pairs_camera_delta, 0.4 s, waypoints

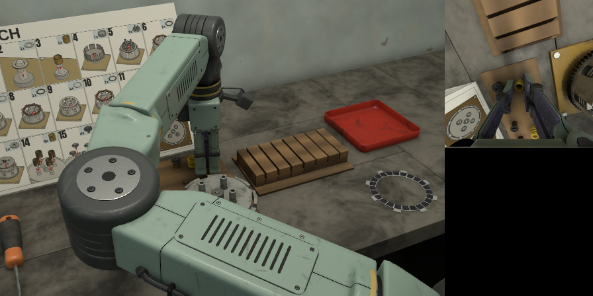R -29 25 851, 3 82 57, 9 57 -82, 17. Base. Camera 538, -3 -82 -57

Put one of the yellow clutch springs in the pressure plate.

position x=+1 y=-35 z=-38 grip=-3 | base forward=+0 left=+0 turn_left=+0.0
